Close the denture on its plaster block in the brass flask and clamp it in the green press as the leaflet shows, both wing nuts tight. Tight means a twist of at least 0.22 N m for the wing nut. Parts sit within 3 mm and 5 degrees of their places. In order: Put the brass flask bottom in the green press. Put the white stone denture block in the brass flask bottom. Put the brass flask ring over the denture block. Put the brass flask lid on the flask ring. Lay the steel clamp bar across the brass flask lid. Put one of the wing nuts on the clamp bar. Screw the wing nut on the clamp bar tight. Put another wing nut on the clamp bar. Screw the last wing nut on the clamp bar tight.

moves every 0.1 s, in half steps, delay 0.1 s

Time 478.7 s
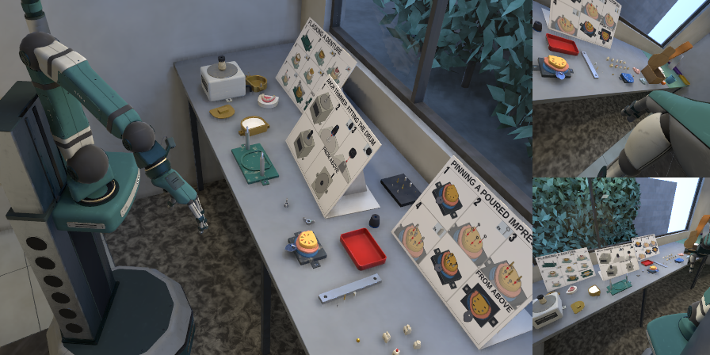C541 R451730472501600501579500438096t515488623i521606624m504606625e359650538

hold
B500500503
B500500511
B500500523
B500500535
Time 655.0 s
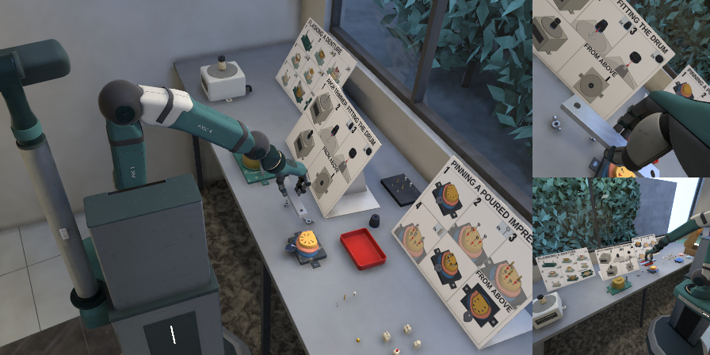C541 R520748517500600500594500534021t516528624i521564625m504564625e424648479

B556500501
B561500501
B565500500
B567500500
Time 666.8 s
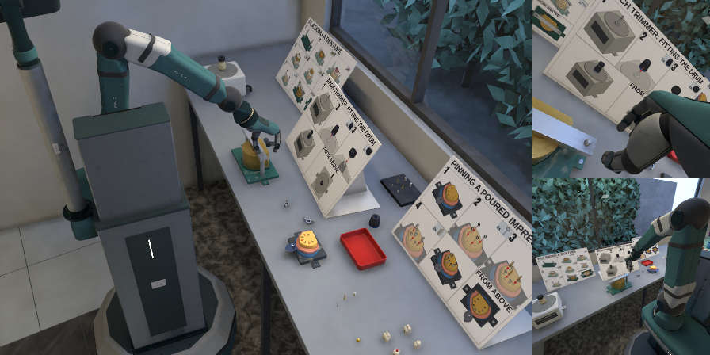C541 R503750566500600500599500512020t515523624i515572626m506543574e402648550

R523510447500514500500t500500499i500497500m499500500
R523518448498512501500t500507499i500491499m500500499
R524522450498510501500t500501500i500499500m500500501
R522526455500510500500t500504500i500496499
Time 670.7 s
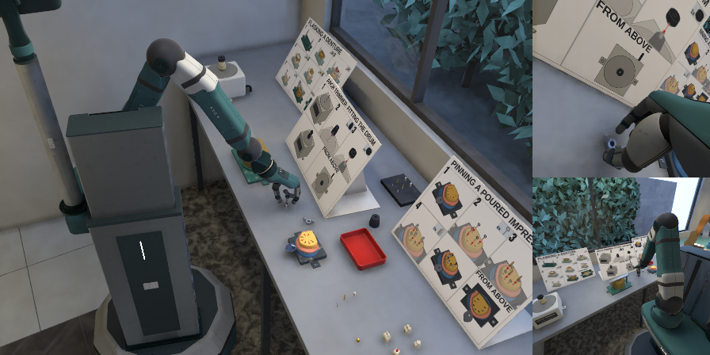C541 R519779539502600500599498488016t515525625i516568626m506543574e436657546

R500510500
R500506500
R500504500
hold
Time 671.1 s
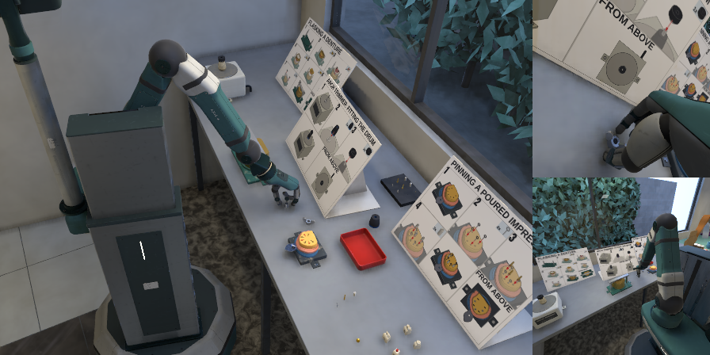C541 R519781539503600500599497488016t515525625i516568626m506543574e437658545

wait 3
R500502500
hold
R500502500
Rt500506500i500493500
hold
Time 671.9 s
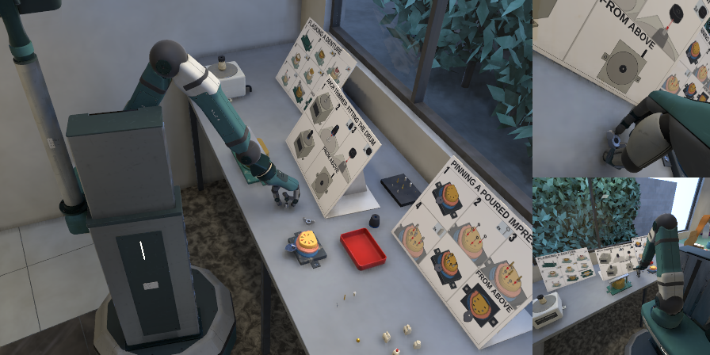C541 R518782539503600500599497488016t515525625i516568626m506543574e438658545

Rt500506500i500492500
Rt500505500i500492500
Rt500506500i501492500
Ri501493499
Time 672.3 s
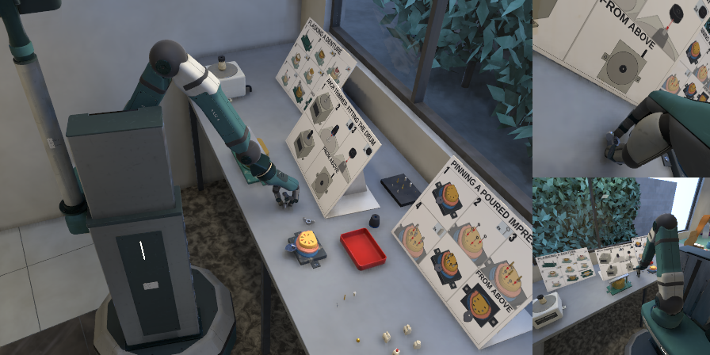C541 R518782539503600500599497488006t515530625i515559627m506543574e438658545

Rt500505498i501494497
Rt500508497i501491496m500500497
hold
Rt501508498i501493498m500500497
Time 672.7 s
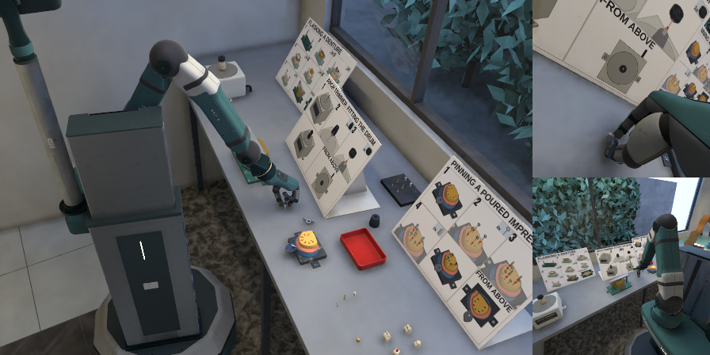C541 R518782539503600500599497488004t515531625i516557626m506544573e438658545

Rm500500497
hold
Rm500500497
hold
Rm500500497
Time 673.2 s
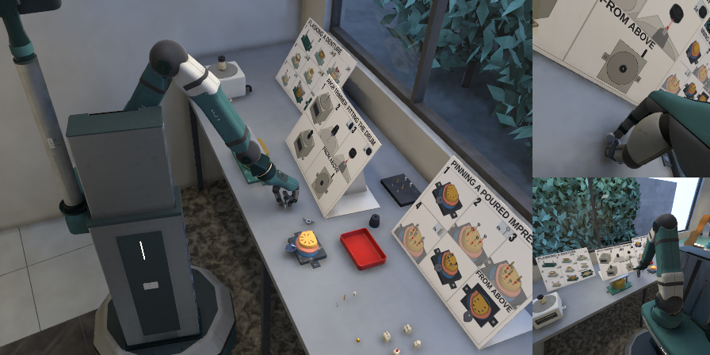C541 R518782539503600500599497488004t515531625i516557626m506544568e438658545

R500498500
R501494502
R501490502i501494498m500501498
R500488500t501506499i501496499m500500499
R500488500m500500501
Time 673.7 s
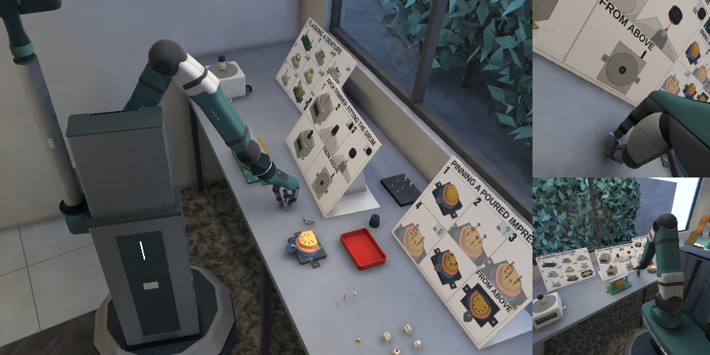C541 R518781539503600500599497488004t515531625i516557626m506544566e437658545

R500490500
R500482500m500500502
R501468502
R498450505500498500500
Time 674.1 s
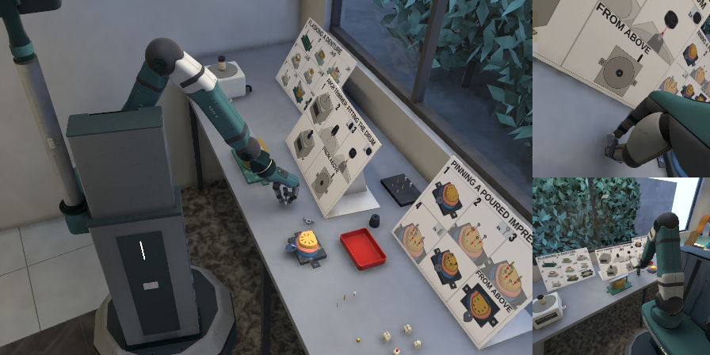C541 R518778539503600500599497488004t515532625i516558626m506544567e434657546

R493438509
R487434516500496500500
R481434524500494500500
R478438532500494500500
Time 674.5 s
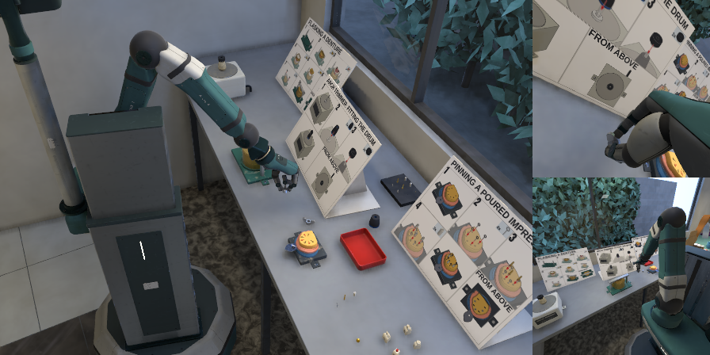C541 R517765541503600500599497490004t515532625i516558626m506544567e424652547

R476444539501492502500
R473454549501488502500
R470462556500486500500t501506498i501493498
R468472561500484500500m500500499
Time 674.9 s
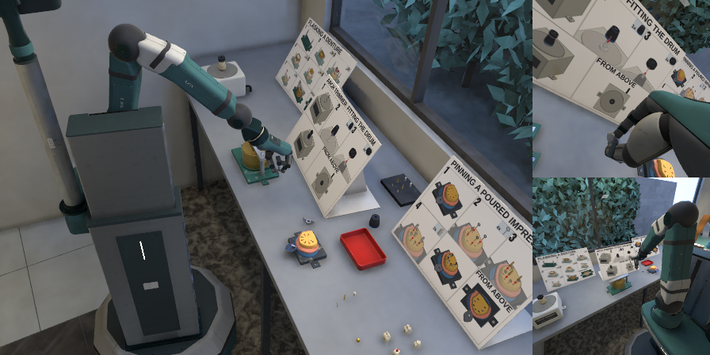C541 R512753549503600500600497496004t515532625i516558626m506544567e410649550

R469482565501484502500t501507498i501492498
R470492569501482502500i501492497m500500498
R472498573500482500500
R471498575502482499500m500500498
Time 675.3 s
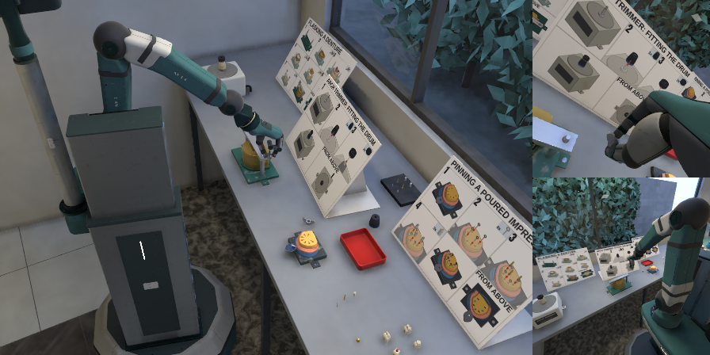C541 R505749562503600499600497509004t516532624i516557626m506544566e402648550

R471496575501480502500
R472496573501480502500
R472498573500480500500
R471500575502480499500
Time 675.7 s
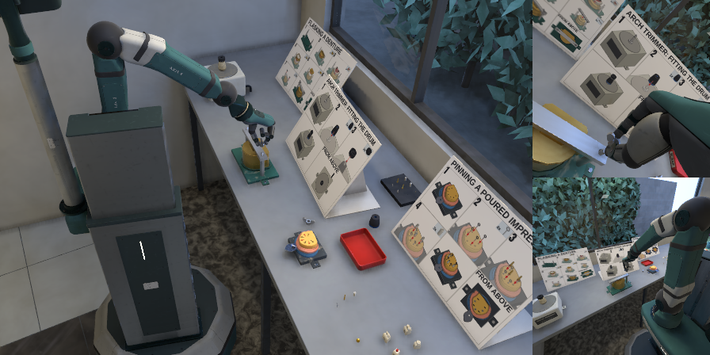C541 R498748577503600500597497523004t516532624i516557626m507544565e398648550

R471500577503480501500
R472500579501480502500
R472498579500478500500
R471502577502480499500
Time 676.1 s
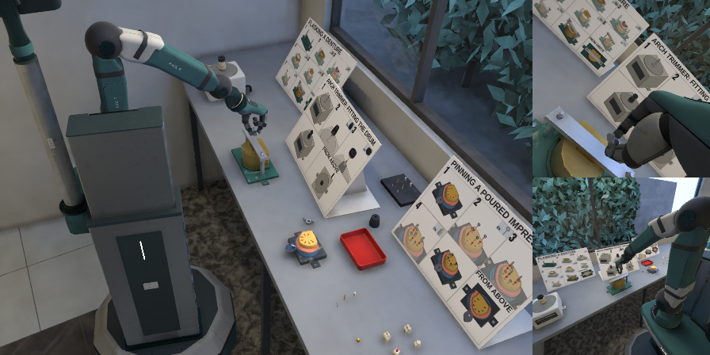C541 R492748592502600500592498538004t516532624i516557626m507544565e397648550

R473512574503480501500
R476522567501484502500
R483526551502488499500
R489522532502492499500
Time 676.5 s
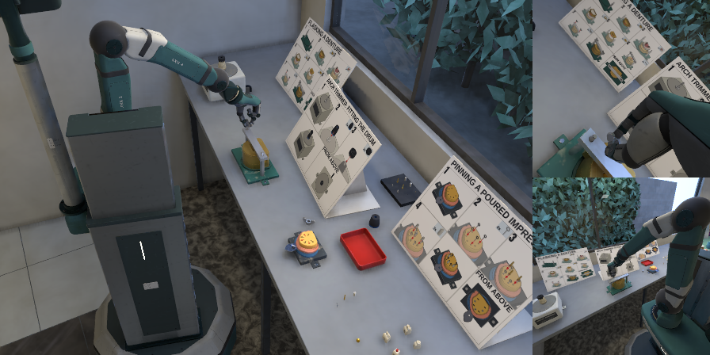C541 R487750607502600501586498551004t516532624i516557626m507544565e400648552

R493512515t501506498i500494498
Rt501505499i500496499m500500501
Rm500500502
hold
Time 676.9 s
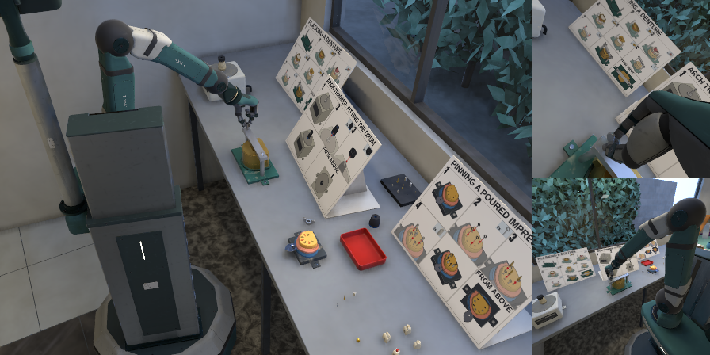C541 R485753610502600501584497554004t516531624i516557626m507544565e403648553

Rm500500502
R501502502498498501500
R499502503496496501500
R499504503496494501500
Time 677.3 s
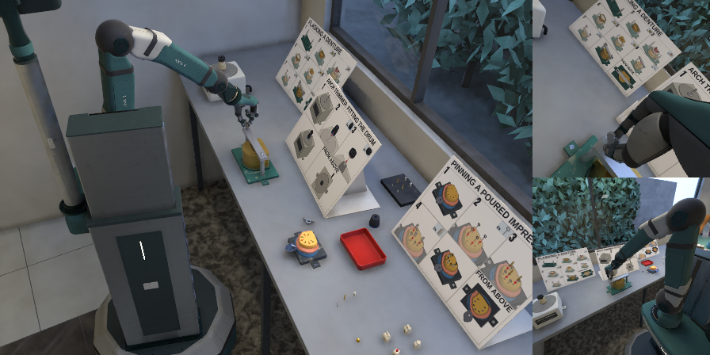C541 R485753611502600501584498555004t516532625i516558626m507544567e403648553

R499504503496496501500
R499504503496496501500
R500504500
R500504500
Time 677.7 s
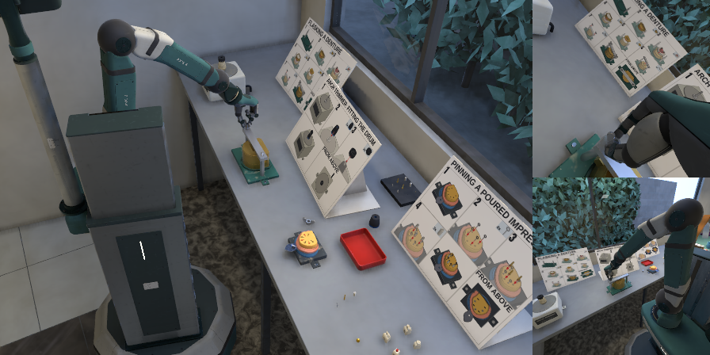C541 R485754611501600498582500557004t516532625i516558626m507544567e404649554

hold
R500502500
R500502500
hold
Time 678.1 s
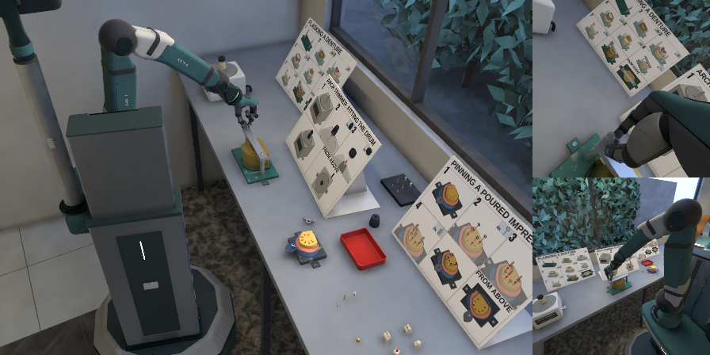C541 R485755611501600498582500558004t516532625i516558626m507544567e404649554

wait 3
R500502500
hold
R500502500
R500502500
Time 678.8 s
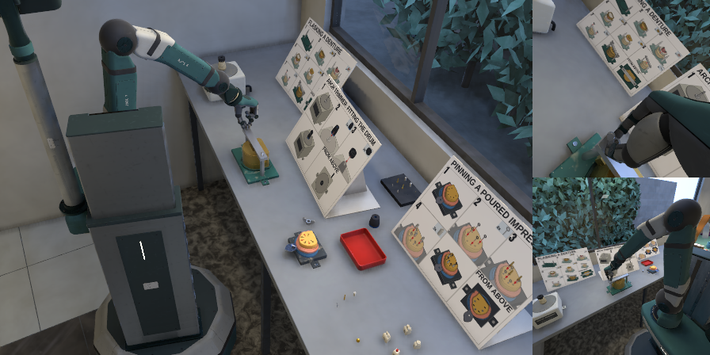C541 R485755611501600498582500558004t516532625i516558626m507544567e405649555

hold
R500502500t500505499m500500501
hold
hold
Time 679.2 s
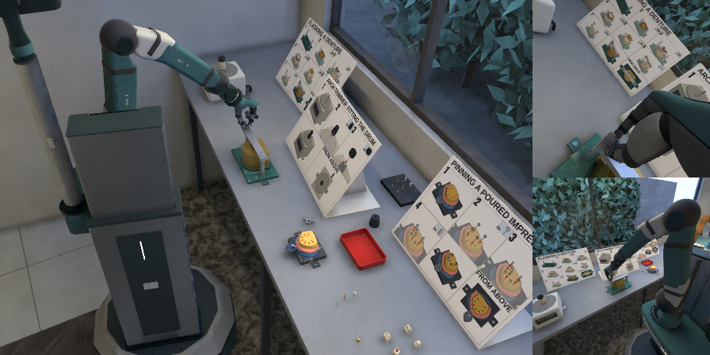C541 R485756611501600498582500558004t516532625i516557626m507544568e405649555

R502500499
R502502499
hold
R500500500
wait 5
R501500497
hold
R500502500
Rt498505499
Rt498506498i501495498
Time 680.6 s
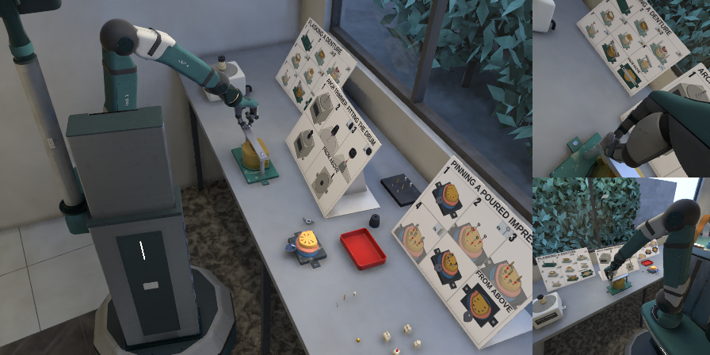C541 R485756611501600498582500558004t516532625i516557626m507544568e405649555

R502502499t499507498i501494498m500500499
Rm500500498
Rt499508498i501493498
Rm500500498
Rm500500498
hold
R499502498
hold
Rt499504499i500497499
Rt500499500i500499500
R502500499t500497500i500502500
Rt500495500i500504500
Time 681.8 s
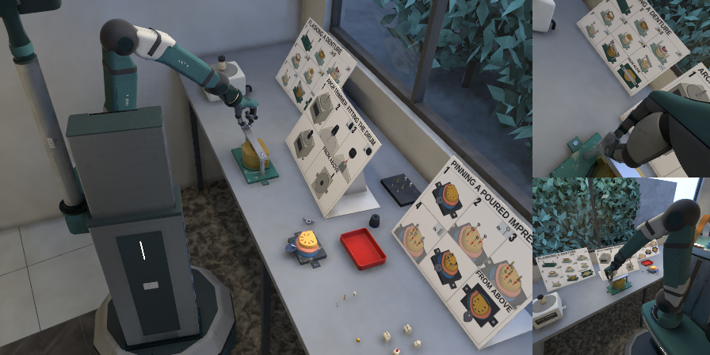C541 R485756611501600498582500557005t516531625i516557626m507544565e405649555

Rt499490500i499513499m500500502
Rt499485500i499520499m500501504
Rt499490500i499515500m500500504
Rt500496500i500507500m499500506
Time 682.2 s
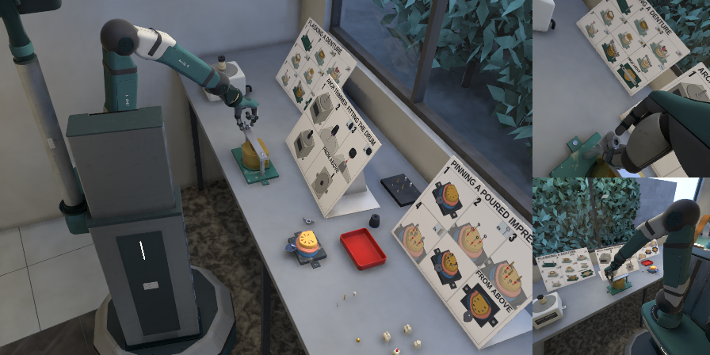C541 R485756611501600498582500557020t516521625i515569625m507544567e405649555

hold
R499498498503504501500m500499504
R497496493505508502500
R496496491505508502500
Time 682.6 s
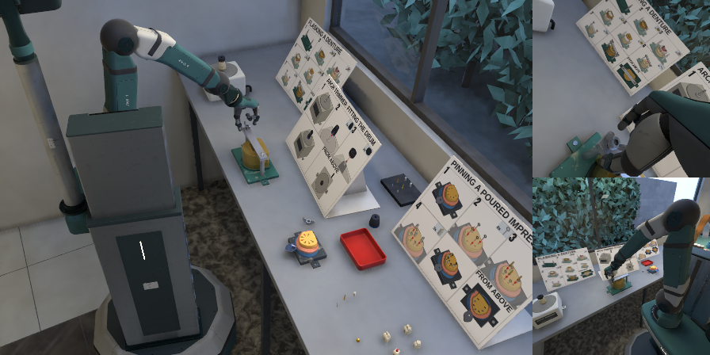C541 R485756611501600498583500556028t515517625i515576625m506544573e405649555

R496496491m500500501
R496496491500502500500
R496494489
R496494489500502500500
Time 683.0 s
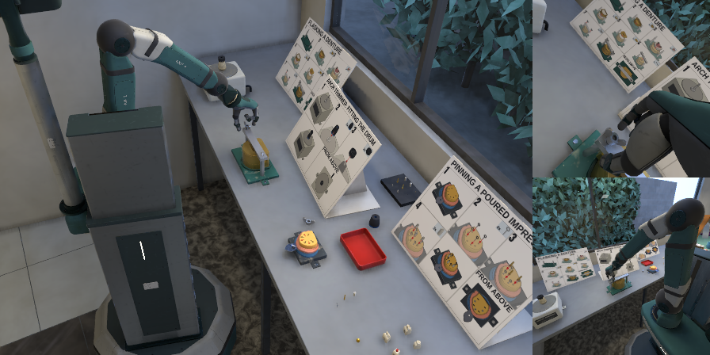C541 R484755609500600500585500553028t515517625i515576625m506543574e403648553

R498498488
R496500489500502500500
R496498489
R496498489500502500500
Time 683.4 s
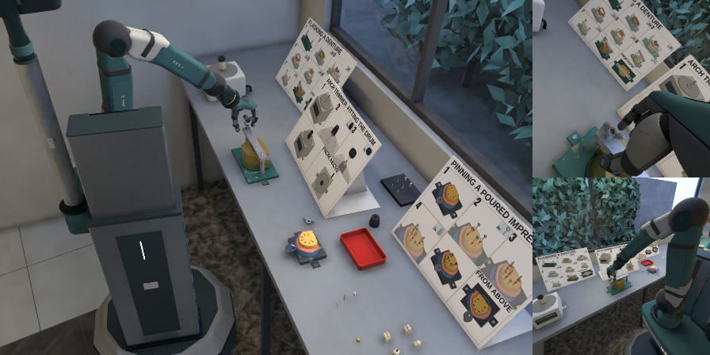C541 R483755607500600500586500552028t515517625i515576625m506543574e401648552

R496500491
R495500491
R492500490
R490500491
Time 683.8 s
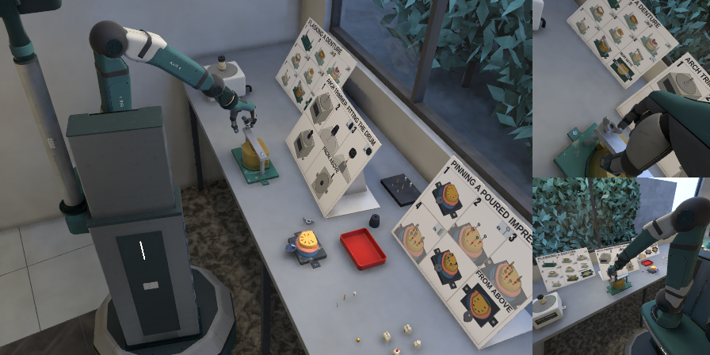C541 R482754604500600500586500551028t515517625i515576625m506543574e399648551

R491502493
R489502493i500497500
R487502494i500496500
R486500497i500495500
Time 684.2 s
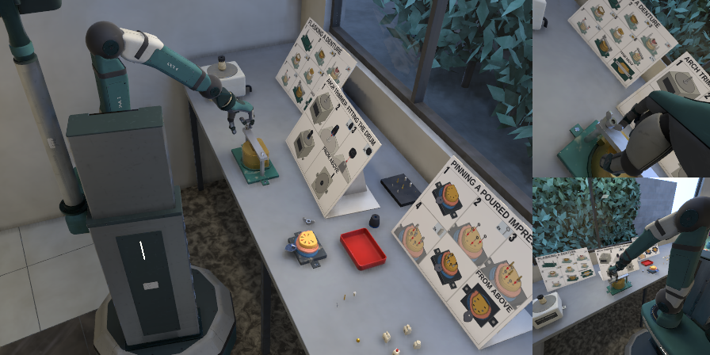C541 R481754603501600500586499551029t515517625i515579625m506543574e397648550

R487500499i500494500
R485502501500498500500i501493500
R487502505498496501500
R488500507i501493499
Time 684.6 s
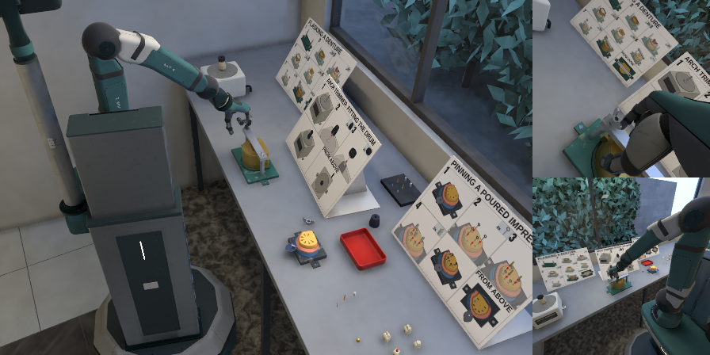C541 R478754603501600501586499551029t515517625i514579626m506543574e395648548

R488500509500496500500
R489500511500496500500i501495499
R490500512500496500500
R492500514500496500500i501498500
